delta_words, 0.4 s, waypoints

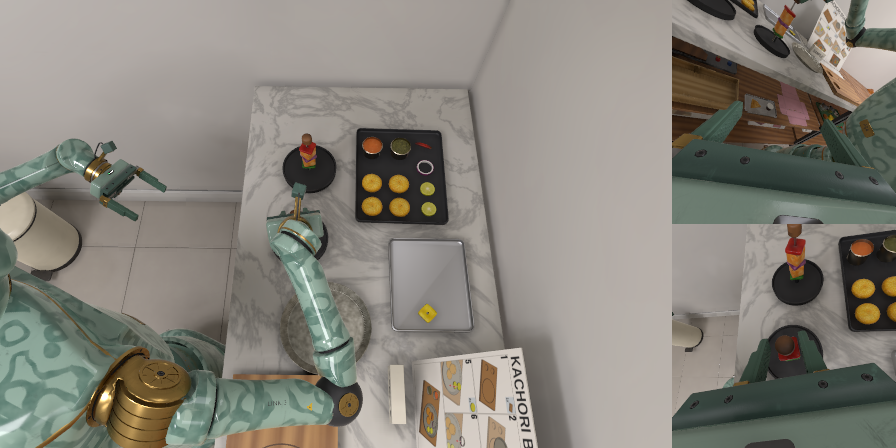R -86 873 401, -10 76 64, 99 -1 16, 40. L -474 971 483, 84 33 -43, -30 -39 -87, 110. Base. Camera 1039, 1 92 40, 100 -1 0

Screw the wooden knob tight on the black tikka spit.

R down 7 away 1 tipnear 26 tipright 4 L right 0 B500500500
